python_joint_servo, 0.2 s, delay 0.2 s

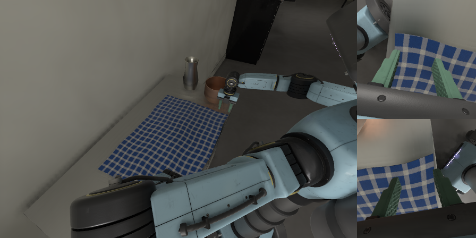R joints 74 1 -88 51 -103 81 -85, 537 -2 59, 0 0 -100, -70 -71 0, 50. L joints 21 118 -83 140 56 -34 -1, 108 451 59, 0 0 -100, 70 72 0, 50. Torso joints 408. Camera -74 482 743, 65 -20 -73, -30 -96 -1
right.servo_j([1.293, 0.010, -1.539, 0.886, -1.802, 1.417, -1.478])
right.gripper.move(0.050)
left.servo_j([0.375, 2.051, -1.447, 2.442, 0.976, -0.594, -0.024])
left.gripper.move(0.050)
torso.move(0.408)

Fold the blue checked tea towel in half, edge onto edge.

right.servo_j([1.286, 0.000, -1.543, 0.862, -1.807, 1.407, -1.481])
left.servo_j([0.376, 2.053, -1.476, 2.447, 0.935, -0.581, -0.011])
